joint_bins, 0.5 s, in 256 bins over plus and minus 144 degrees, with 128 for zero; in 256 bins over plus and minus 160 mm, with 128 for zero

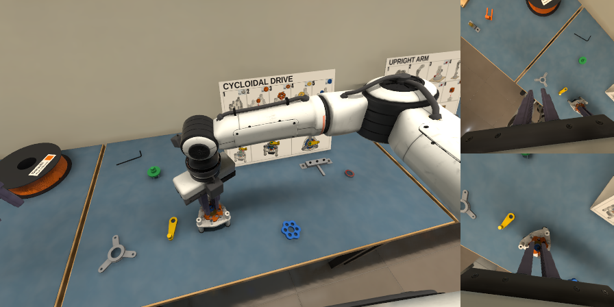R joints 85 12 -100 97 84 -80 -122, 396 5 85, 0 0 -100, 47 -88 0, 17. L joints 112 73 -86 125 -70 106 -70, 331 311 304, 0 0 -100, 82 -57 0, 21. Torso joints 386. Base. Head -9 48. Camera 148 -12 573, 66 -10 -74, -15 -99 0

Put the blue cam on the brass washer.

128 128 128 128 128 128 129 26 128 128 128 128 128 128 128 41 128 128 128 128 128 128
